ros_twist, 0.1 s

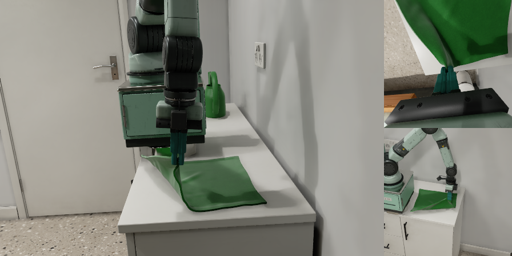R 382 48 916, 0 -10 -100, 2 99 -10, 4. Camera 1075 78 1174, -96 1 -27, 2 100 -5

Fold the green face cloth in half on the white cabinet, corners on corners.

twist: {linear: {x: 0.001, y: 0.201, z: 0.027}, angular: {x: -0.19, y: -0.04, z: -0.03}}
gripper: {position: 0.002}
